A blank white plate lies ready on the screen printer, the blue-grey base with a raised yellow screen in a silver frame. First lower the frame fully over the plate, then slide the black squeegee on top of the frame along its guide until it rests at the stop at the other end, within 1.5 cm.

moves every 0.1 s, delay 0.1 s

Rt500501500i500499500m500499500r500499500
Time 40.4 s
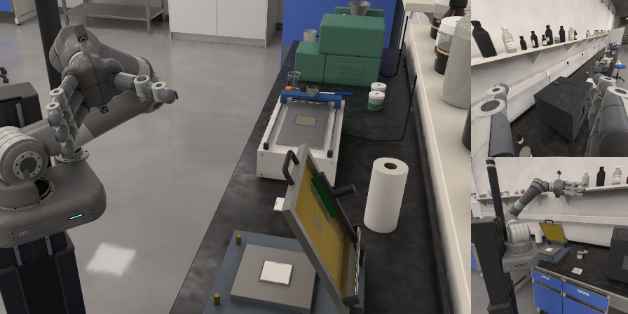C530 R451588441546507412412518456152t500408676i530590678m500590678r470590678e439638582

R504502502501500500500t500509500i500491500m500491500r500491500e503506498
R511505505503500501500t500512500i500488500m500488500r500488500e510515492
R518507507508501503500t500511499i500489499m500489499r500489499e507507493
R521509508514501506500t500508499i500490499m500490499r500490499e498487499
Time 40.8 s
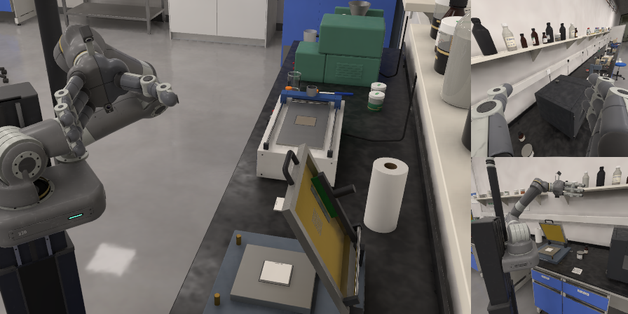C530 R454590442546510412412519457140t500417677i530580679m500580679r470580679e441642580

R519508509519500508500t500507500i500489500m500489500r500489500
R516507508523500510500t500507500i500488500m500488500r500488500
R515507507526500511500t500507500i500488500m500488500r500488500
R515506506528499512500t500507499i500488500m500488500r500488500
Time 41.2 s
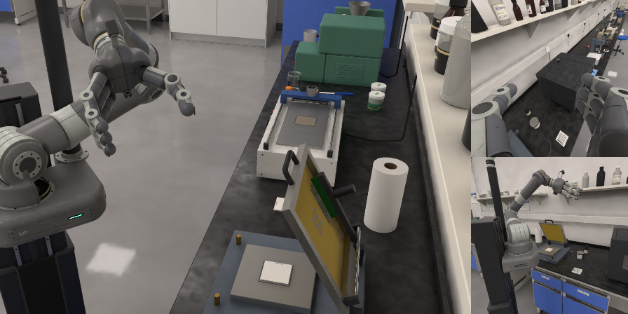C530 R464595447541547421409519464115t500426676i530565678m500565678r470565678e438624579

R513505506528498512500t500508499i500488500m500488500r500488500
R511505505527497511500t500508499i500488500m500488500r500488500
R511506505527496511500t500509500i500488500m500488500r500488500
R511507505528495511500t500510500i500488500m500488500r500488500
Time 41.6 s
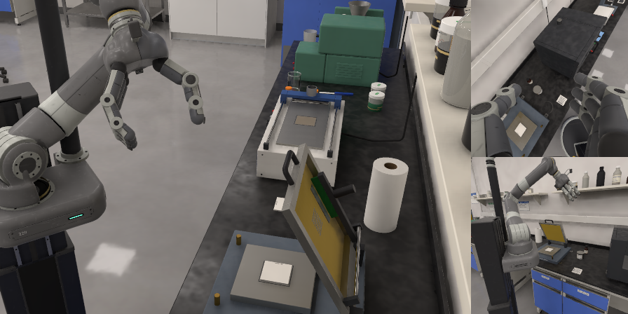C530 R469598450531580449407517469093t500435676i530551678m500551678r470551678e430597566

R512508505528494510500t500511500i500488500m500488500r500488500
R512509506527493510500t500511500i500488500m500488500r500488500
R512509507525492509500t500511500i500488500m500488500r500488500
R512509508522491507500t500512500i500490500m500490500r500490500e480467448
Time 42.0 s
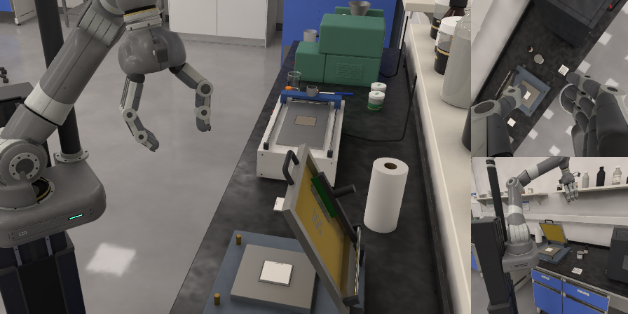C530 R474603454520597487407515466068t500446676i530537678m500537678r470537678e422576544

R512509508520491506500t500512500i500495500m500495500r500495500
R511510509518490505500t500512500i500497500m500497500r500497500
R512511510517489505500t500512500
R514512513517488504500t500504500
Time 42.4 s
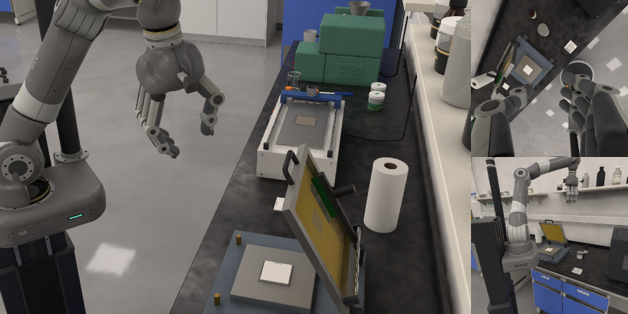C530 R479607459510598517411517457049t500459676i530531678m500531678r470531678e418569524

R515514515516486503500t500507498i500495499m500495499r500495499
R515515517515483503500t500505500i500499500m500499500r500499500
R517517521513479502500
R520519524511475500500t500500501i500501500m500501500r500501500
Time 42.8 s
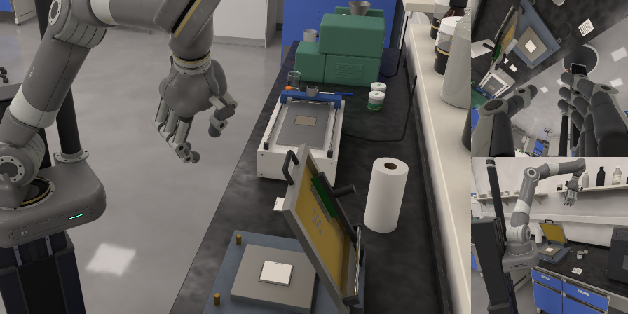C530 R484612465499593537421522443041t500465675i530529678m500529678r470529678e420570513

R520520527508472500500t500508498i500496499m500496499r500496499
R519518527505471499500t500501500i500501500m500501500r500501500
R518517527502471498500t500501500
R517516527501472498500
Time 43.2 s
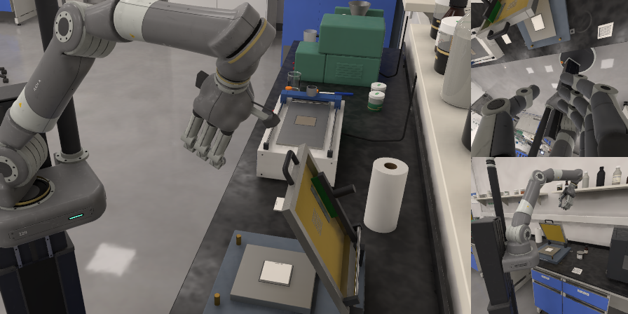C530 R493621478480589541456530415038t500468675i530529678m500529678r470529678e427575505

R516515527500472498500
R516514525499471498500e512509499
R516513525498471499500e512510500
R515512524497471499500e514511507
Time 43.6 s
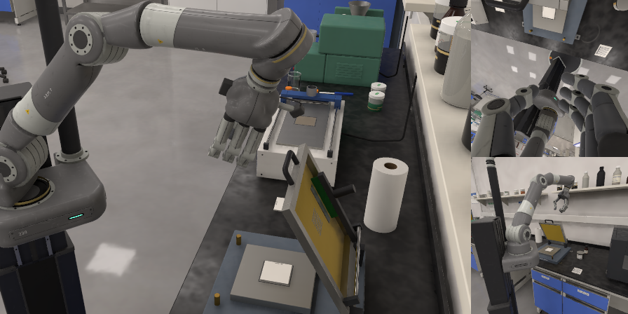C530 R500628489466590528497529404039t500468675i530530678m500530678r470530678e432579505

R515512525496472499500e514511513
R515512526496472499500
R515512526496472498500
R515512526495471498500
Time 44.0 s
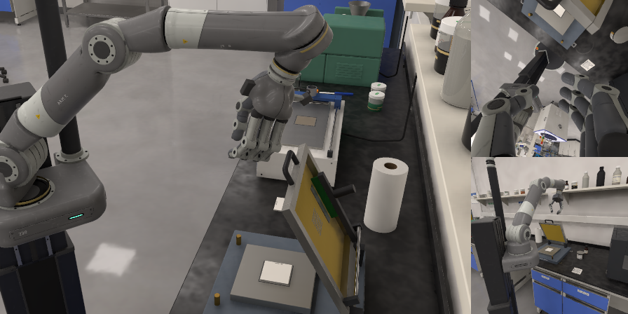C530 R506633498460591509534524409040t500468675i530530678m500530678r470530678e437583509

R515512526494471497500e504503527
R515513526494472496500e498499527
R514512526494473493500
R514511525495474490500
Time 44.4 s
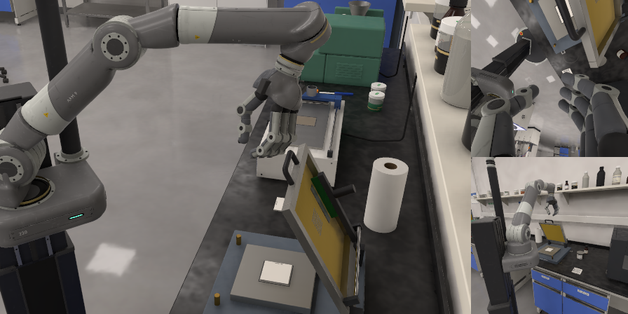C530 R514639511468593482574513434040t500468675i530530678m500530678r470530678e437583522

R513510523496476487500
R512510520497479484500
R510510518500482482500
R508508515502485480500
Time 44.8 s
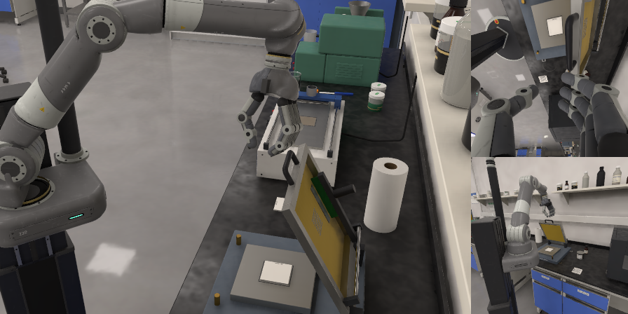C530 R520645520496596471592493462040t500468675i530530678m500530678r470530678e425574525

R507508512504487479500
R507508511505489478500
R507509510506490477500
R507510509507492479500
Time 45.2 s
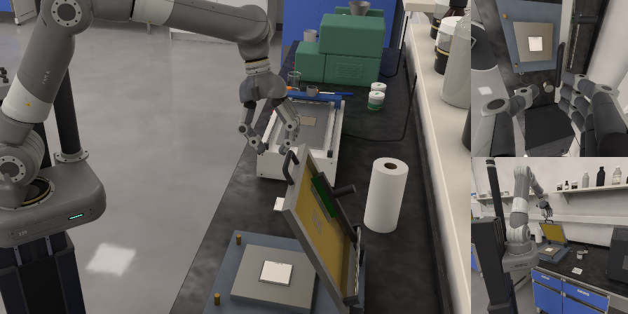C530 R525649525530593479591465478040t500467675i530530678m500530678r470530678e409564522

R507510507508494481500
R509512505506496487500
R509513503503498493500
R506510500502500497500
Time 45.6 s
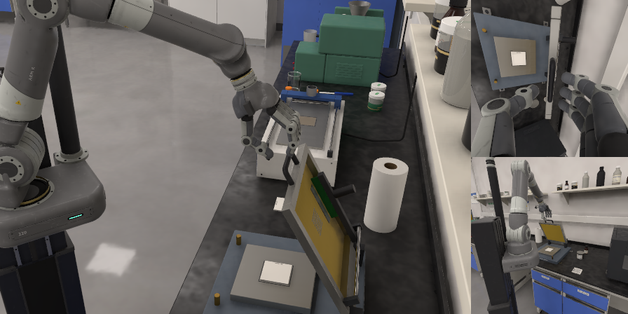C530 R529653529549587488585450482040t500468675i530530678m500530678r470530678e403562520

R502504499
hold
hold
R504506498t500502500i500498500m500498500r500498500
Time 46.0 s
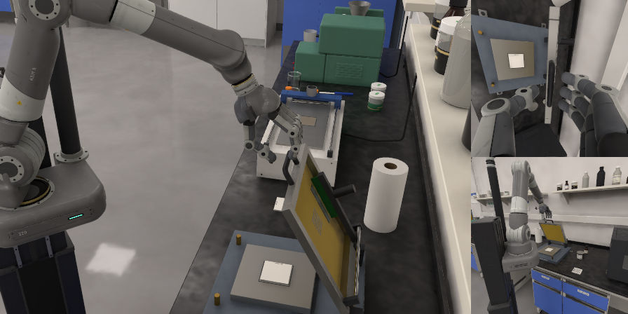C530 R529654528549586489584449481040t500468675i530530678m500530678r470530678e404562520

R508511496t500504500i500496500m500496500r500496500
R509513495i500496500m500496500r500496500
R508511496t500504500i500496500m500496500r500496500
Rt500504500i500496500m500496500r500496500
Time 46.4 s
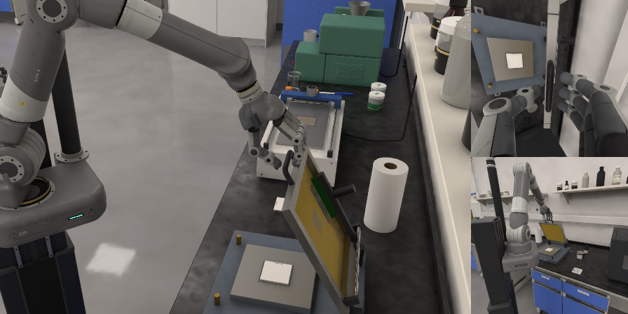C530 R533659527549586489584449480032t500471675i530527678m500527678r470527678e408564520

Rt500504500i500496500m500496500r500496500
R499500500t500504500i500496500m500496500r500496500
Rt500504500i500496500m500496500r500496500
R500500500t500504500i500496500m500496500r500496500
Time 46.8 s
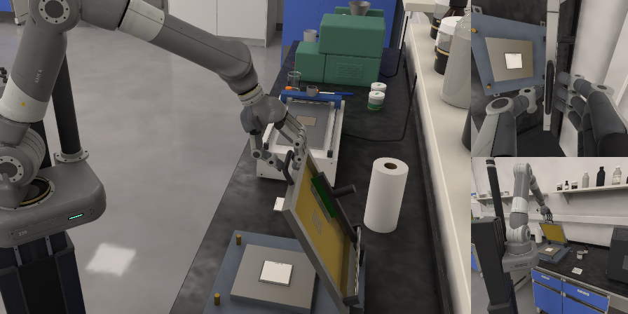C530 R533660527549586489584449481023t500475675i530522678m500522678r470522678e408564520

Rt500504500i500496500m500496500r500496500
Rt500504500i500496500m500496500r500496500
R499500500t500504500i500496500m500496500r500496500
R494503501500500499500t500504500i500496500m500496500r500496500
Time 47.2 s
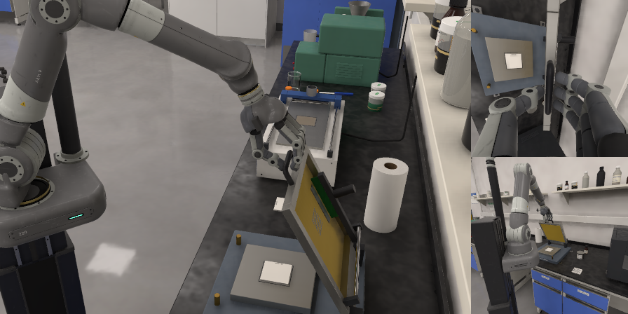C530 R533660527549586489584449481015t500480675i530518678m500518678r470518678e408564520

R488507503t500504500i500496500m500496500r500496500
R480512505499500498500t500504500i500501500m500501500r500500501
R473518506499500497500t500504501i500501500m500501500r500501500
R466525508499500496500t500504501i500501500m500501500r500501500
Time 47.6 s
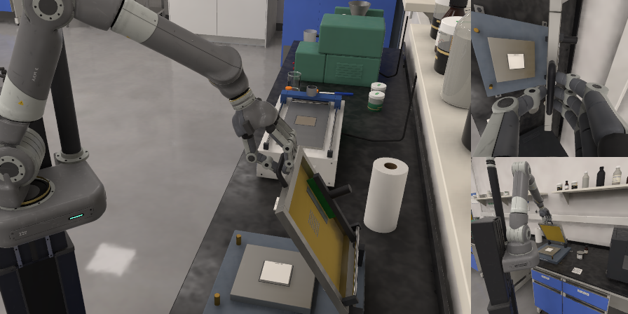C530 R526665528552584488582446481011t500484675i530518678m500518678r470518679e403562521

R462530508499500496500t500504500
R464531508499500497500t500505500
R469529507499500497500t500501499m500498499r500497499
R473528506499500497500t500508497i500494498m500494498r500493498
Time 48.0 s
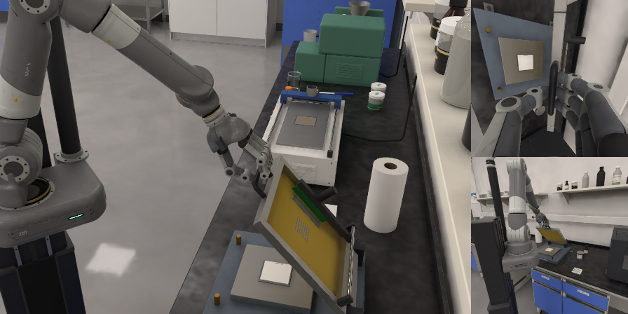C530 R513676531557581487579442482008t500488676i530519679m500519679r470519679e397560523

R477525505499500498500t500517491i500488496m500488496r500488495
R481523504499500498500t500524487i500485494m500485494r500484494
R482522504500500498500
R480521504500500498500i500486494m500485494r500484494
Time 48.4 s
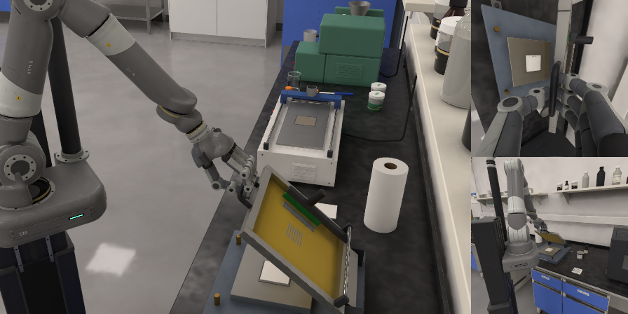C530 R504689533560579486577439482000t500496672i530515677m500515677r470515678e397561529

R480520504499500497500t500515492i500486495
R480520504499501497500m500486495
R481520504499501497500
R479524504499500497500i500488495e516506499
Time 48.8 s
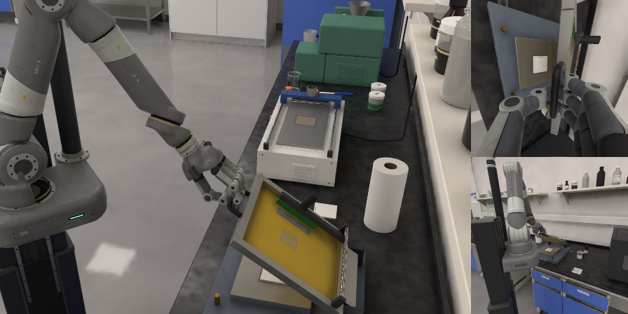C530 R498697535562577485575436482000t500496672i530513677m500514677r470514677e400562532

R476533505499500496500
R475540505499500495500t500517491
R476545506499499495500e545526513
R477548505500499495500e555534508
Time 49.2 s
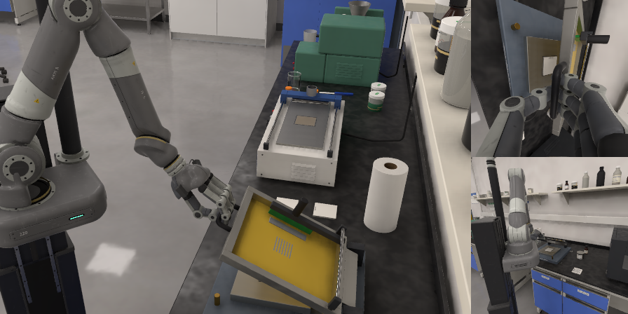C530 R490716537567573484571431484000t500498672i530512677m500513677r470513677e417571537

R480548504500500495500e559542503
R483545504499500496500e555547504
R487541503499499496500t500515491i500489496m500487495r500487495e547547504
R489536502500499496500e537545508
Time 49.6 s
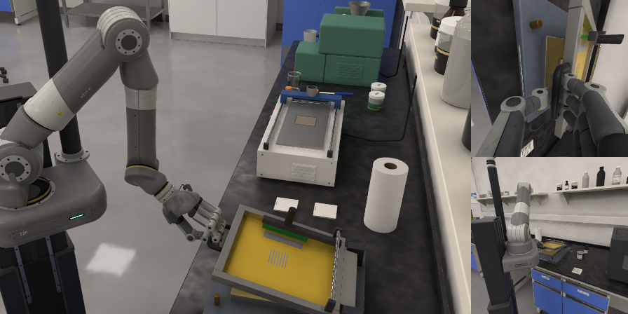C530 R485736538571568483567427485000t500499671i530511676m500514677r470512677e441590538

R490531502500500497500m500486495e525539515
R492526502499500498500e513532526
R492521502499500498500t500515491e503525536
R493515502e495519538
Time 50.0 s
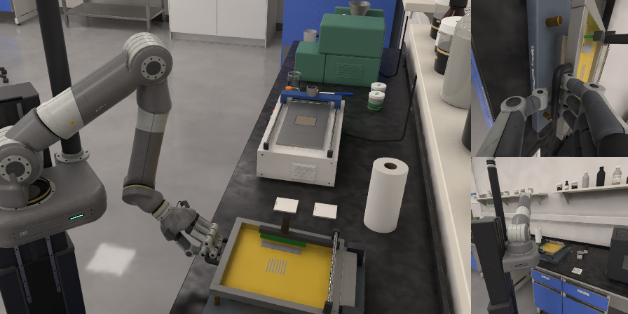C530 R484747538573566483564425485000t500499671i530510676m500515678r470511677e447602544

R494510501500500499500e493513531
R494507501e494511523
R494505501499500499500m500484494e496509518
R494505501e497509514
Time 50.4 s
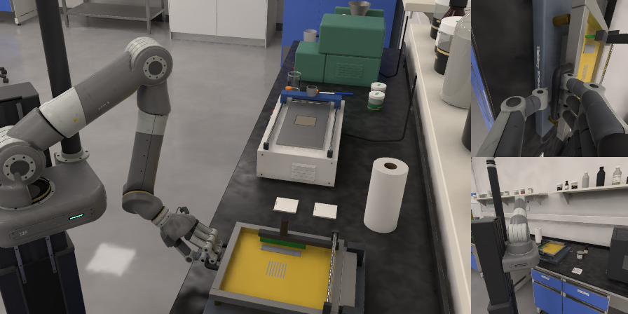C530 R484751538574565483563424485000t500499671i530510676m500515678r470511677e446608556

R494506501
R494505502i500490496
hold
hold
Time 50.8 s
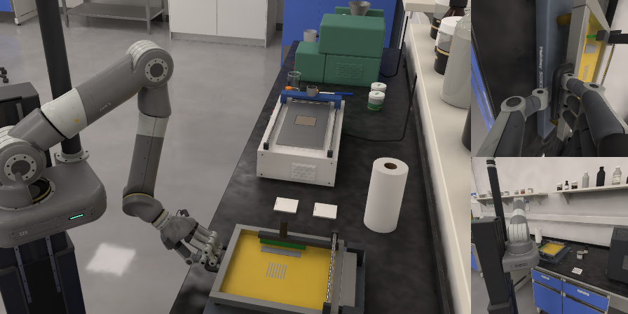C530 R484753538574565483563424485000t500499671i530510676m500515678r470511677e446611559

R494499501t500514492i500491496m500485494r500489496
R494498501t500506497i500496499m500493498r500495499
R493497502t500499500i500501500m500501500r500501500
R492495502t500498500i500502500m500502500r500502500
R491492502t500497500i500502499m500503500r500502499
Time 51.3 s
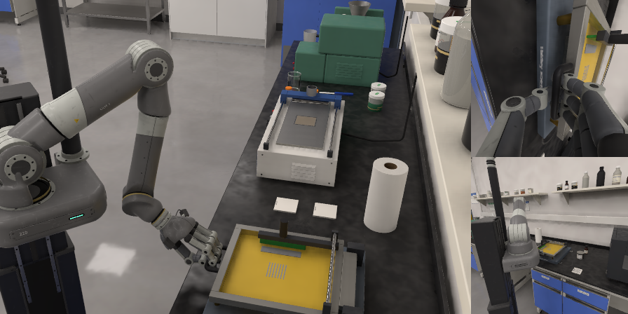C530 R484753538574565483563424485000t500498672i530513678m500517679r470514678e445610559

R491489502500500500500t500497499i500501498m500503499r500501498e499490492
R490483502500500502500t500486500i500506498m500509499r500506498e499481479
R490477503501500504500t500477500i500513498m500514498r500512497e495469471
R495470505503501507500t500472500i500517498m500518498r500516498
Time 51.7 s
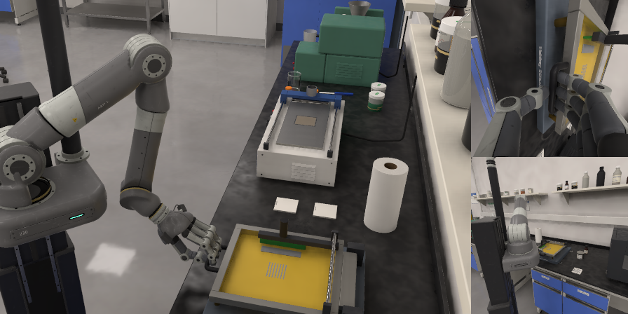C530 R480746539572568483566427484019t500483674i530522677m500526678r470523677e444601551

R503467506504502510500t500478501i500514500m500511500r500514500
R510467506509507511500t500489501i500505501m500502500r500505501
R515467507514514511500t500498501m500497501r500499501e466456463
R519470508516518509500t500501501e468466473
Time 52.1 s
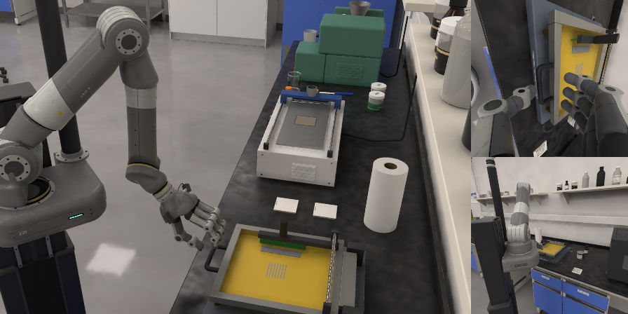C530 R482734542561578485573438472049t500464675i530535677m500536678r470535677e436585539

R522474509516520507500e476477482
R525478510516521505500e484486489
R529480511515522501500
R531482512515524498500
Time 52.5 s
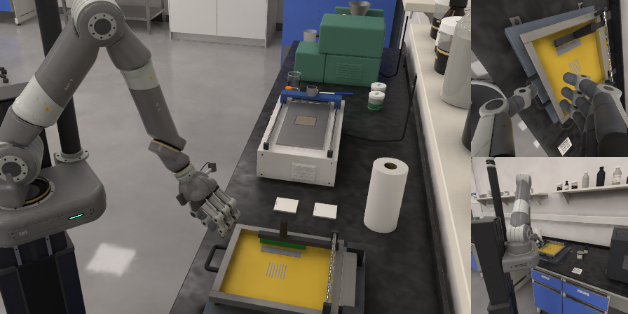C530 R493723546549586488560456433045t500465675i530534678m500533678r470533678e425574530

R533485512515525497500
R535490510514525497500
R536494509514525497500
R532497508513522497500
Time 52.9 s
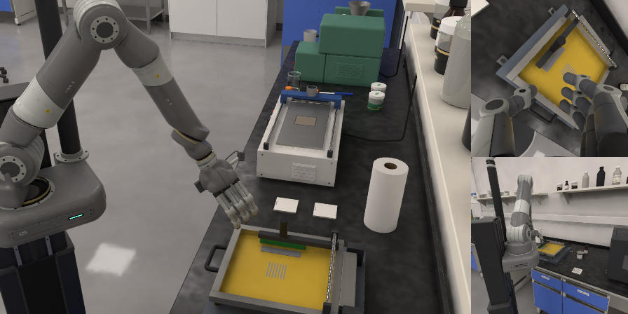C530 R508718551548587488527472408045t500465675i530534678m500533678r470533678e429577528

R523500506509515497500
R516501503506511498500
R513501502505509498500
R512503502505509499500e504505509
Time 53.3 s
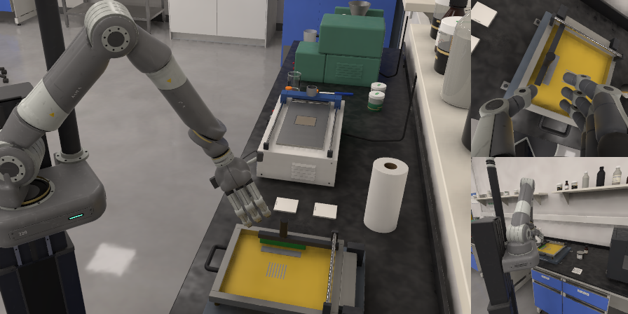C530 R517719553549587488507483402045t500465675i530534678m500533678r470533678e433580528

R513504502505509499500e498504527
R515505503506510498500e494506541
R517506504507512497500e497510538
R519507503507513497500e503512527
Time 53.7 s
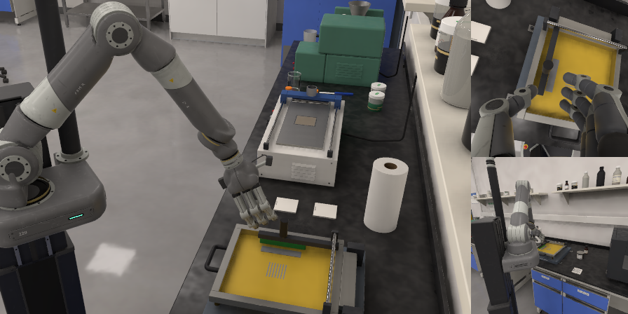C530 R523721555549587489491492401045t500465675i530533678m500533678r470533678e433584541

R522511500506512498500e509516520
R526518500505508499500e515523516
R525521499503505499500e517525514
R519518499e513520511
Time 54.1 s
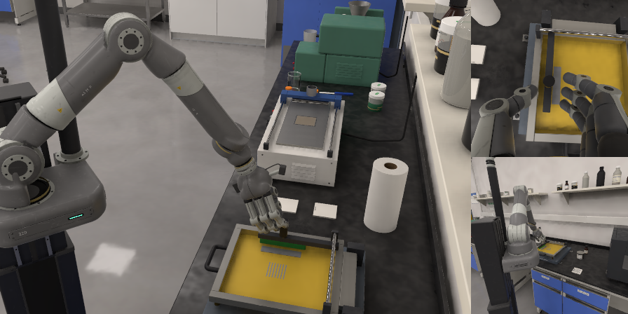C530 R533727555548587489478499402045t500465675i530533678m500533678r470533678e437590547

R510511498e507513508
R503504499e502506505
Re500501503
hold
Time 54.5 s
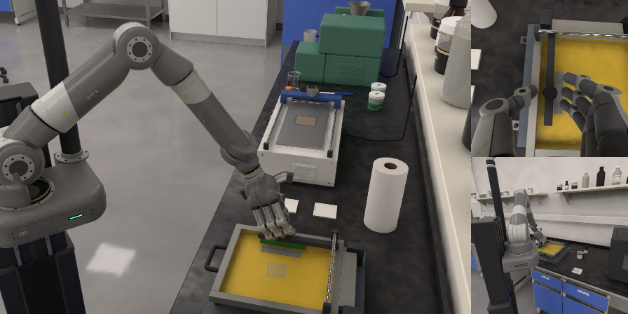C530 R537731554549586488477500403045t500465675i530533678m500533678r470533678e441596550

hold
R499500499t500507500i500493500m500492500r500493500
Rt500511500i500489500m500488500r500488500
R500499499t500511500i500489500m500488500
Rt500511500i500489500m500488500r500488500
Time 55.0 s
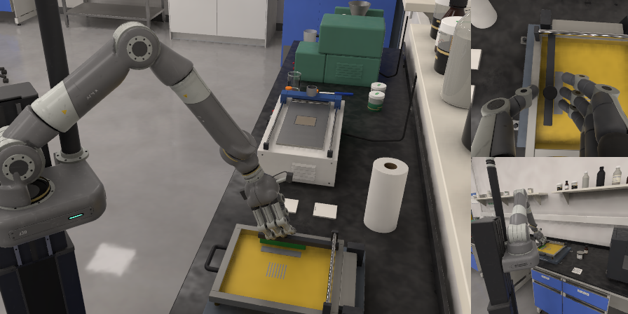C530 R537731554549586489477500403031t500471676i530526678m500525678r470526678e441596550

Rt500506500i500496500m500494500r500495500
R499500499t500504500i500496500m500499499r500495500e499501503
R498500494t500501500i500501500m500497499r500500499e498500502
R497500487t500510496i500495498m500492497r500496498e498498499
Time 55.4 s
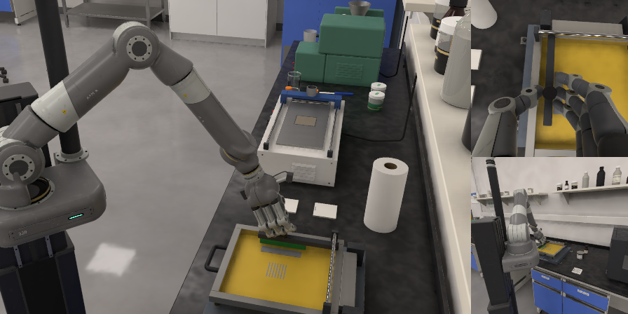C530 R537731554549586489478500403021t500477676i530520678m500521679r470518678e440596551

R495500477t500520492i500491497m500488496r500491497e499496497
R493501469500500501500t500528487i500487495m500485495r500488496e499495495
R491500462t500526488e499494491
R489500456t500523489i500494498m500482494r500494498
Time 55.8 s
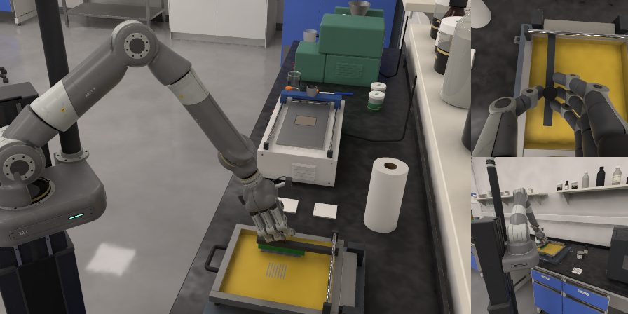C530 R535731544549587489478500402017t500481675i530510674m500521679r470509675e439594549

R488499453t500520491i500498500
R488499452t500517493i500501501r500500501
R488499453501500501500t500516493m500481494r500502501
R489499455t500514494i500503501m500482494r500503501
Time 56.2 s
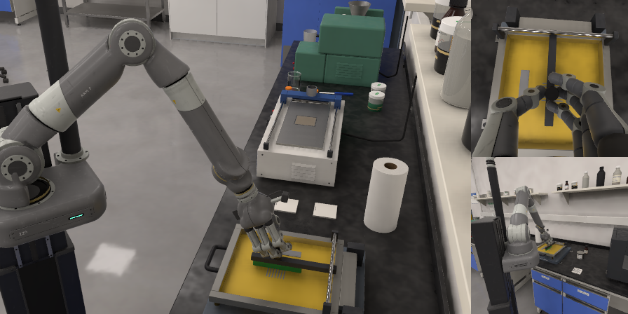C530 R531731527549587489478499402017t500482675i530507673m500522679r470505673e440591542

R489499458t500513495m500483495
R490499462t500512495i500503501m500484495r500502501
R492499468500501501500i500502501r500502501
R493500474t500512495
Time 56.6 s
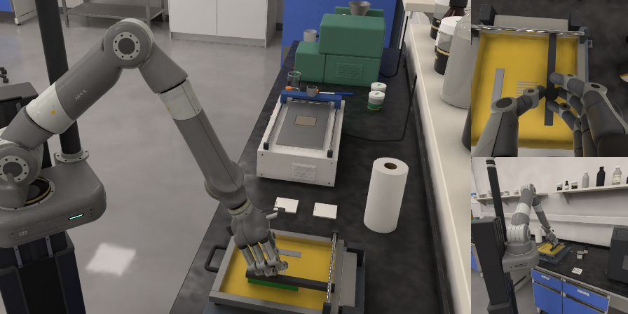C530 R526731508548587489478500403018t500481675i530510674m500522679r470508675e441588528

R495500480m500485495
R496499486
R497499490
R498500492
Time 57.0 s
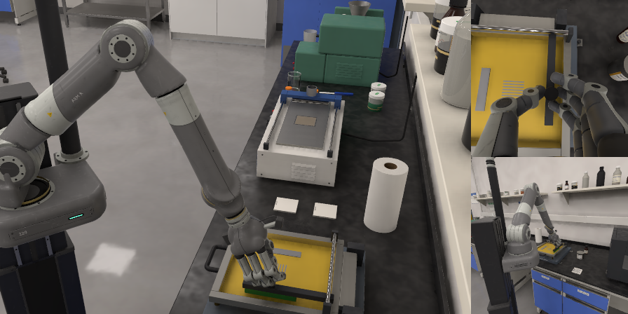C530 R525731501547587489477500403018t500481675i530511675m500522679r470509675e441587524

R498499493
R497499492
R498500492
Rt500515494m500487496
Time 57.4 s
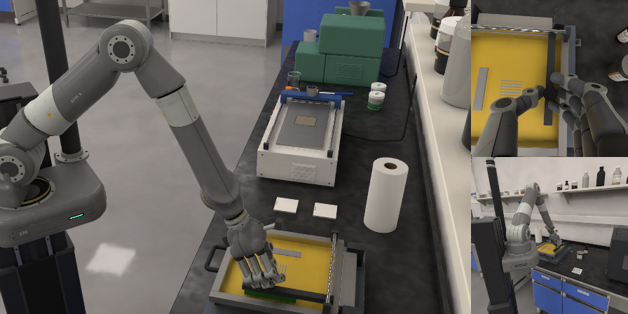C530 R525731500547587489478500402018t500479676i530511675m500520679r470509675e441587522

Rt500516494
hold
R498499494t500512496m500490497
R497497494t500504499m500497499
R495493494t500499500i500501500m500501500r500501500
R493487495t500499499i500502500m500503500r500502500
